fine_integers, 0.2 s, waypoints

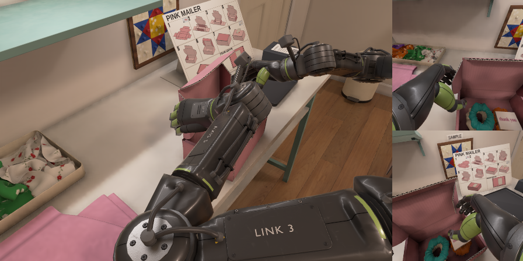R 496 -85 164, 40 56 -72, 84 -55 4, 58, tips 15 11 124, 22 89 124, 4 78 125, -13 82 121, -27 84 109. L 497 101 164, 33 -48 -81, -85 -52 -5, 56, tips 15 -12 124, 22 -84 123, 4 -81 125, -12 -80 122, -28 -84 110. Base. Camera 135 528 596, 50 -58 -64, -76 -65 0
49566,-8464,16394,-23212,-12801,-9632,5801,1489,1073,12436,2246,8899,12376,394,7848,12543,-1261,8162,12133,-2749,8392,10904,49714,10146,16439,24021,-13713,8033,5627,1458,-1159,12398,2179,-8433,12304,425,-8139,12545,-1245,-8030,12187,-2798,-8431,10966,0,0,0

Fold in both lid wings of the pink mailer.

49589,-8478,16343,-23175,-12811,-9626,5788,1489,1173,12436,2452,8630,12475,421,8187,12538,-1253,8273,12129,-2718,8483,10873,49681,10139,16459,23963,-13744,8020,5771,1471,-1080,12397,2229,-8514,12356,429,-8251,12535,-1241,-8273,12180,-2777,-8507,10967,4,3,0
